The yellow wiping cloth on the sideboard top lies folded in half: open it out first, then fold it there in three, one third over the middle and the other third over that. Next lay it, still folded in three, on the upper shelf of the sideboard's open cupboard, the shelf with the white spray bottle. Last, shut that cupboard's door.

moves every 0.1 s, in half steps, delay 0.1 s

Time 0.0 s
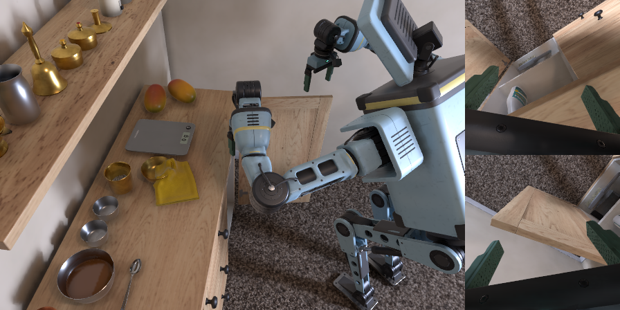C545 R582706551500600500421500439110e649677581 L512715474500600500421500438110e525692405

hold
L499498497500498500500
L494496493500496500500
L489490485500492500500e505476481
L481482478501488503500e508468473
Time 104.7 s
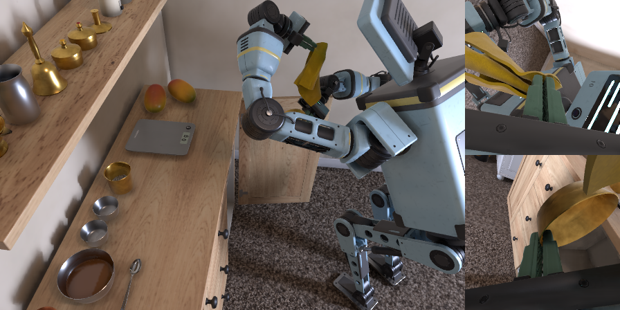C545 R562722506447535423428434520004e661723576 L565648519578557525555418518003e521657440

hold
hold
hold
hold
hold
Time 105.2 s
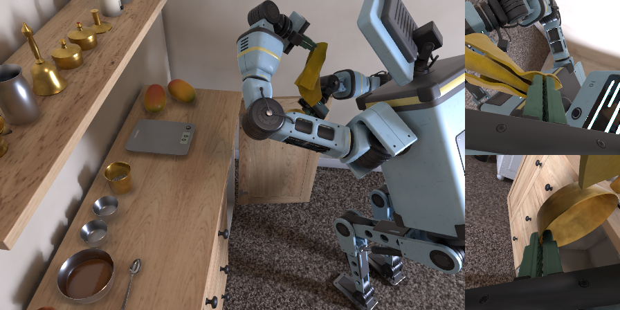C545 R562722506447535423428434520004e661723576 L565648519578557525555418518003e521657440

hold
hold
hold
L497492492500494500500
L491486484500488500500
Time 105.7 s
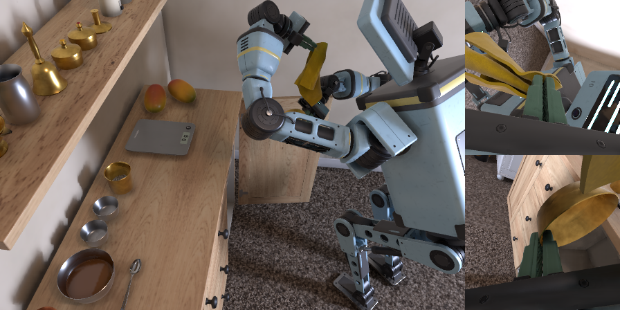C545 R562722506447535423428434520004e661723576 L565648519578557525555418518003e521657439

L489482479500486500500
L486482480500486500500
L486484480500486500500
L485486477500484500500
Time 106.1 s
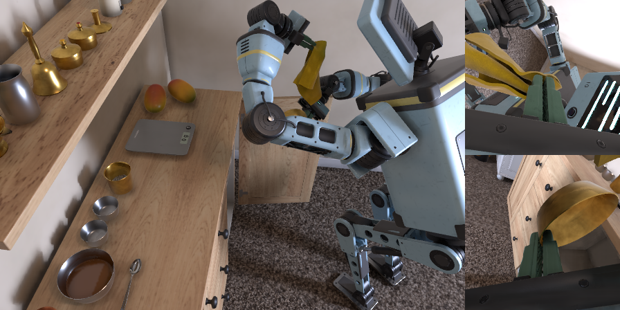C545 R562722506447535423428434520004e661723576 L563644515575557533552418524003e521657432

L484486475500482500500
L483490476500482500500
L483492476500482500500
L481494478500482500500
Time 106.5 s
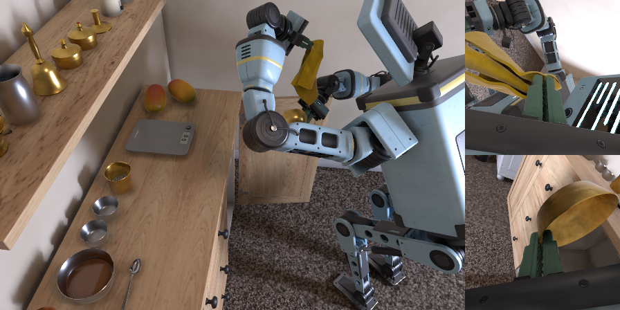C545 R562722506447535423428434520004e661723576 L559641509570557543549418530003e522658424

L479498477500482500500
L479500477498480499500
L478500474498478499500
L476500474500478500500
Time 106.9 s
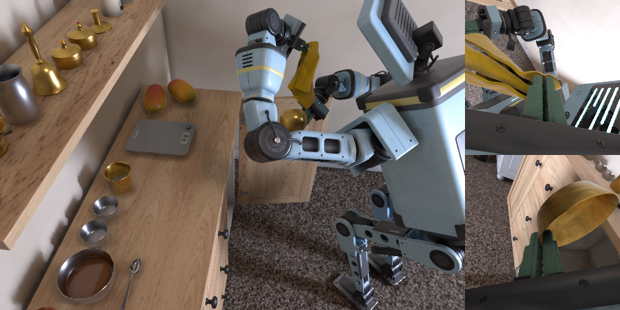C545 R562722506447535423428434520004e661723576 L555641504563557553544418537003e523660415

L476502474500478500500
L476502474500476500500
L474502473500476500500
L470502473500476500500
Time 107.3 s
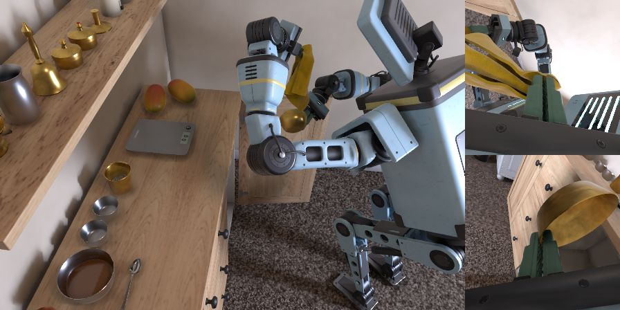C545 R562722506447535423428434520004e661723576 L549641498553557563537418544003e525663407

L470502473498474499500
L471502474498474499500
L471502474499474502500
L470504473499472502500
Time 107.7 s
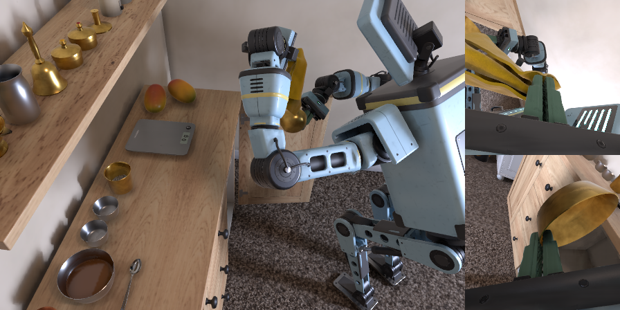C545 R562722506447535423428434520004e661723576 L544642493542557571528418550003e527666401

L470506473500472500500
L470508473501472498500
L468508473500470500500
L468508473500468500500
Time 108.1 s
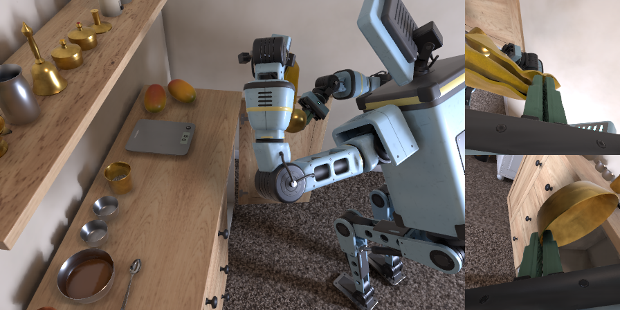C545 R562722506447535423428434520004e661723576 L537643488526557578518418554003e530670395

R498496499 L468508473502468501500
R496494499497502501500 L468508473503468499500
R492488499497502503500 L467510474503466499500
R487482499496502505500 L467512474502466501500
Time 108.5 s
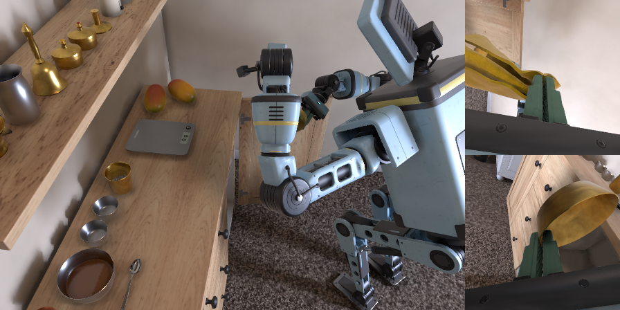C545 R561722506446534423428433521004e660723576 L529645481504556583502417556003e533677388

R482476497494504504500 L468512473502466501500
R478470496493506506500 L470512473503466499500
R474464496493506508500 L471512474503468499500
R470460495490506509500 L471512476502468501500
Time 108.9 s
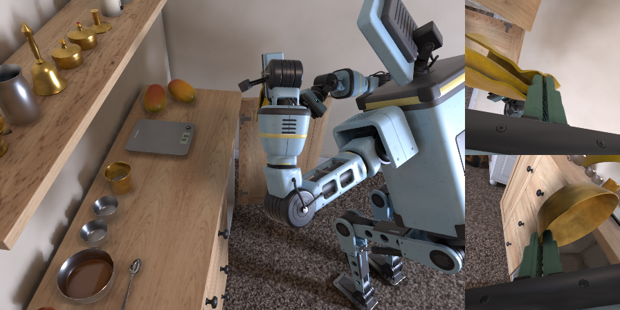C545 R557716505442528423432432526004e657722574 L522648475483554582488416553003e536681385

R466458493489508511500 L470514478502468501500
R464454495489510511500 L472514478502468501500e512508485
R463450496489510511500 L472512478502468501500
R461448496488510510500 L474512479500468500500
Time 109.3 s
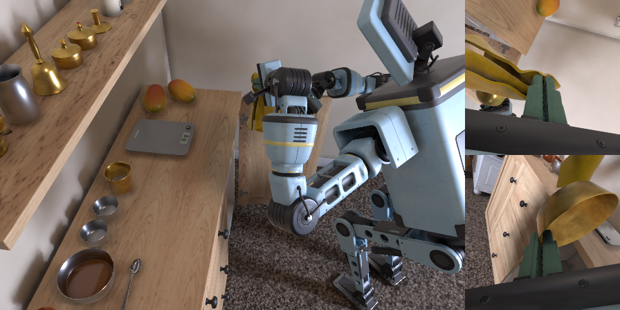C545 R550708504437519425438430534004e654721571 L516650471466553578478415548003e538684382

R461450496487510512500 L476514478500470500500
R463448496489510513500 L476512478502470501500
R465448495489510513500 L477510481502470501500
R465448495487510512500 L477512481500470500500
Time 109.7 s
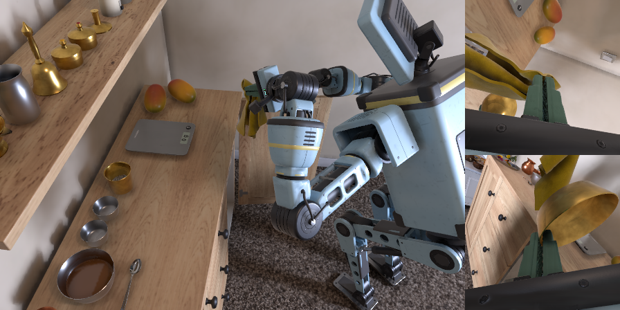C545 R541695503430506429448428546004e647720566 L510653465446552567467414540003e540685381

R465450495488508510500 L477512482500470500500
R467452496489508511500 L479512483500472500500
R469456497489508511500 L479512481499472502500
R471462497490508509500 L481512482499472502500
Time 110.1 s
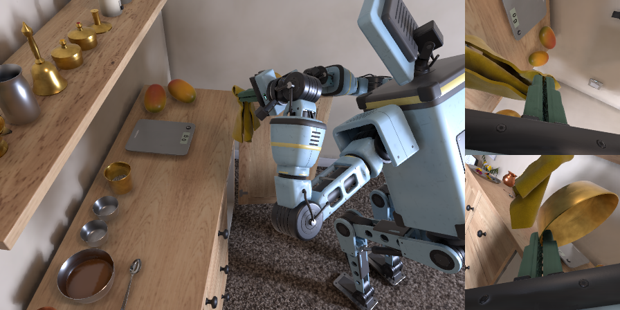C545 R534684502425494434457428555004e641718561 L505656461433551554460414532003e540685381

R475466497491508507500 L480510484502474501500
R477468498493506508500 L480510484502474501500
R481474499495504507500 L482512485500474500500
R485480499496504505500 L483512487500476500500
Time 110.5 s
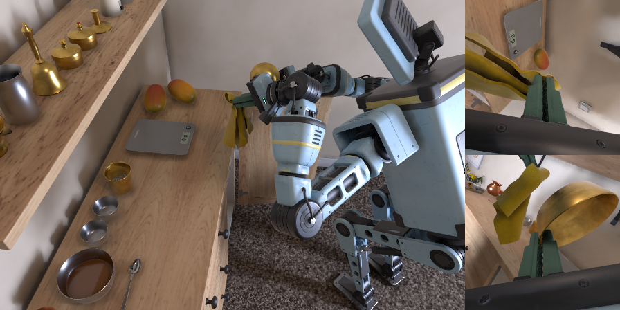C545 R528677502423485438464430561004e637716557 L501658458423550540455414523003e539684381

R491486501497504503500 L483510487500476500500
R494490500497502501500 L486508486500478500500
L492506493500486500500
R498498499
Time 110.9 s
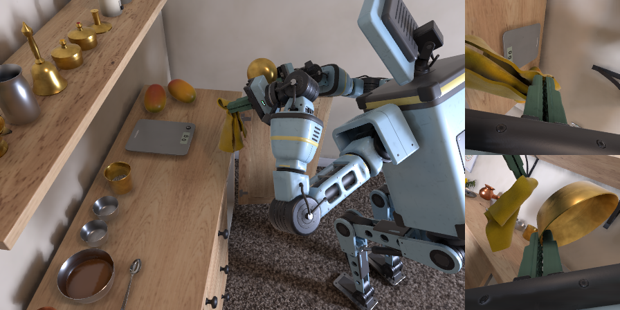C545 R526674502422483440466431563004e636716556 L498660455418550526452414515003e538683382

hold
hold
hold
hold
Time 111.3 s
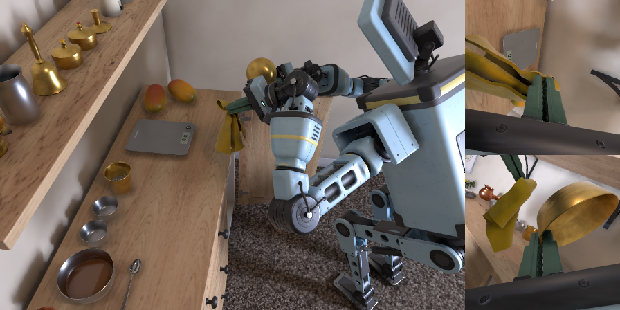C545 R526674502422483440466431563004e636715556 L498661455417550526452414515003e538683383

L501498498
hold
hold
hold
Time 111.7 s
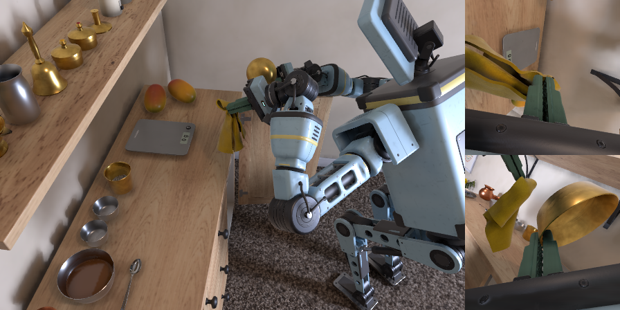C545 R526674502422483440466431563004e636715556 L498660455417550526452414515003e538683383

hold
hold
hold
hold
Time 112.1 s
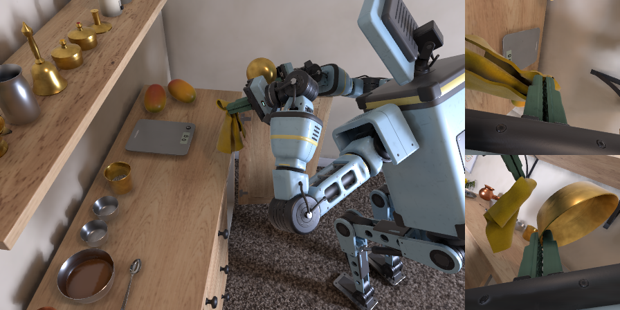C545 R526674502422483440466431563004e636715556 L498660455417550526452414515003e538683383

hold
hold
hold
hold
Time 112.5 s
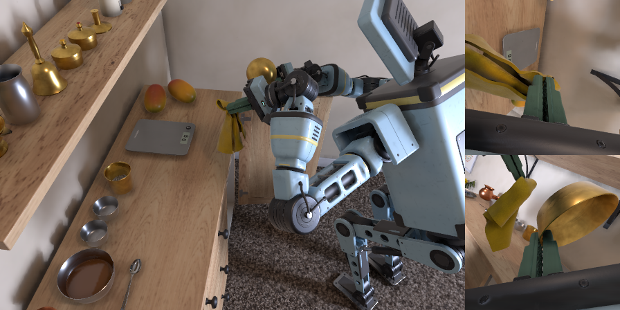C545 R526674502422483440466431563004e636716556 L498660455417550526452414515003e538683383

hold
hold
hold
hold
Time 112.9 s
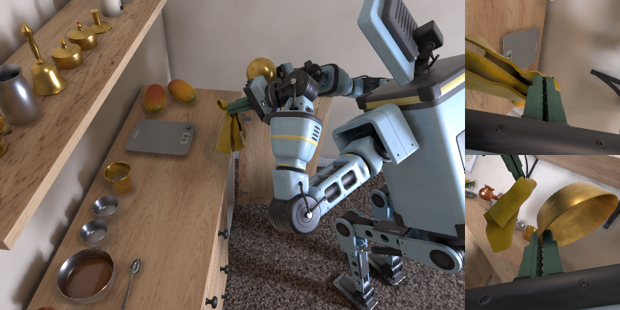C545 R526674502422483440466431563004e636716556 L498660455417550526452414515003e538683383

hold
hold
hold
hold
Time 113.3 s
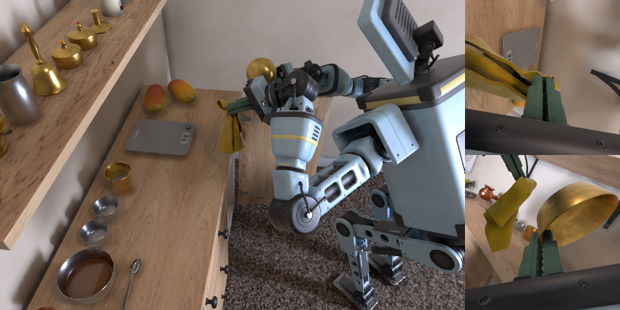C545 R526674502422483440466431563004e636716556 L498660455417550526452414515003e538683383

hold
hold
hold
hold
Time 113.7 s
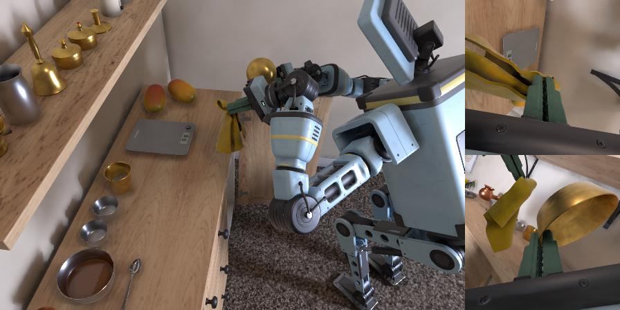C545 R526674502422483440466431563004e636716556 L498660455417550526452414515003e538683383

hold
hold
hold
hold
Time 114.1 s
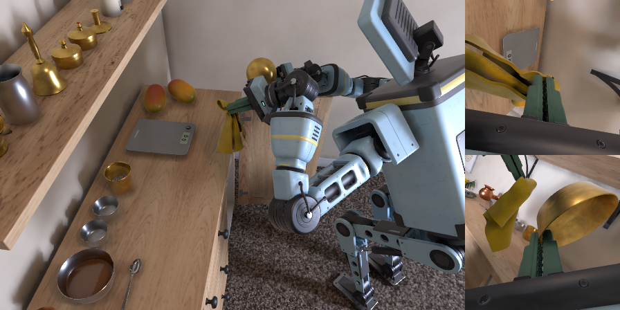C545 R526674502422483440466431563004e636716556 L498660455417550526452414515003e538683383

hold
hold
hold
hold
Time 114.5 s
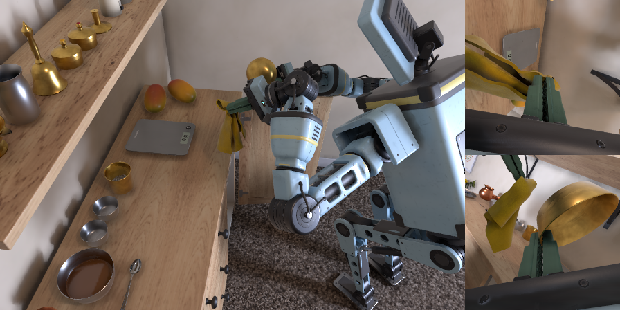C545 R526674502422483440466431563004e636716556 L498660455417550526452414515003e538683383

hold
hold
L492500482
L484500464502500501500e523518474
L479500453
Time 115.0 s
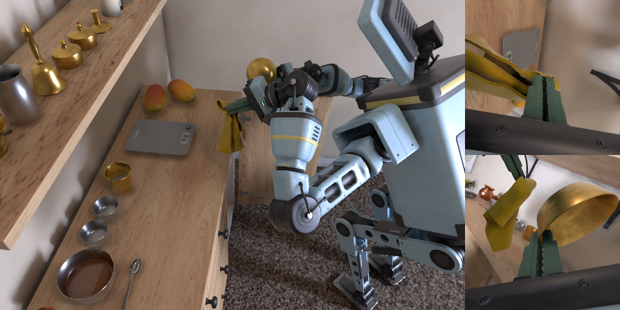C545 R526674502422483440466431563004e636716556 L497660452417550526452414515003e540685380

L476500452
L476500452501498503500
L478504451
R500500500 L478502451
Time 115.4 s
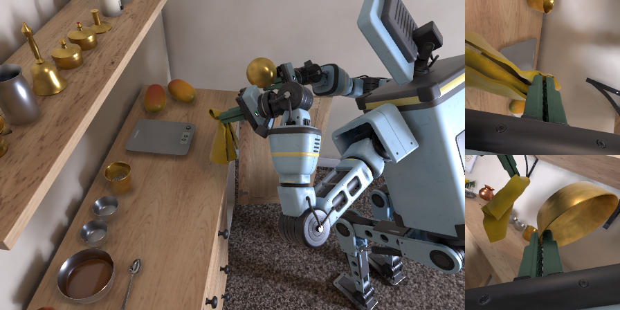C545 R526674502422483440466430563004e636716556 L492661442417549526453413514003e546691375

L479502449
L479502449
L480502447499500502500
L482502446
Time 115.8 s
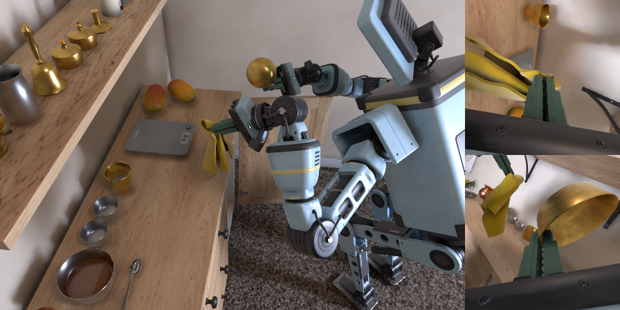C545 R526674502422483440466430563004e636716556 L487661431417549526453413514003e551696372

L485504445
L486504441e525516486
L487504439
L488504437
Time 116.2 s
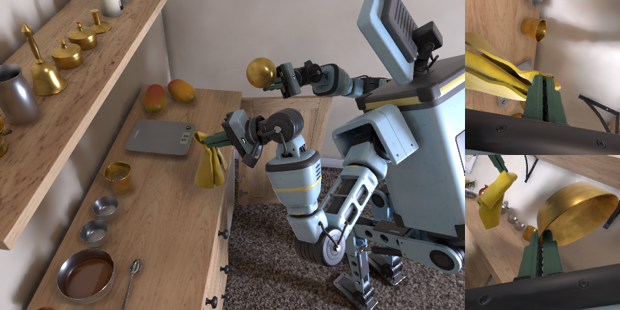C545 R526674502422483440466431564004e636716556 L484662418417549526454413515003e556700369

L488504437
L490508438
L489510444
L489510455
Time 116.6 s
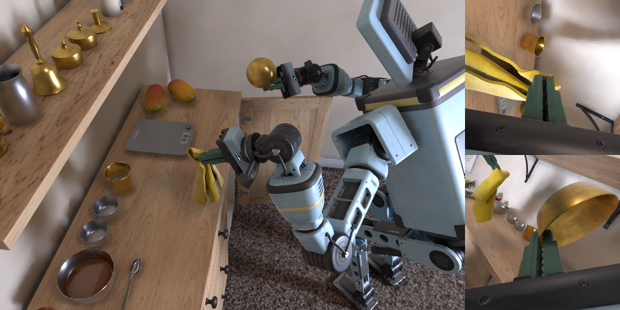C545 R526674502422483440466430563004e636716556 L481663407416549526454413515003e559702368

L488512463
L489516474501498498500
L488522482
L485526490498500495500
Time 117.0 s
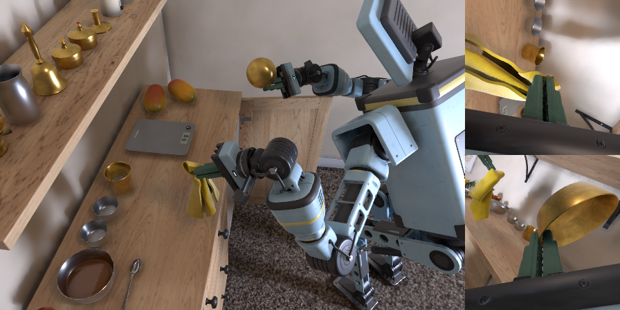C545 R526674502422483440466431563004e636716556 L478667398417549526453413514003e562705367

L483530494498500493500
L484530498499500491500
L483530504498500493500
L483530511497500492500
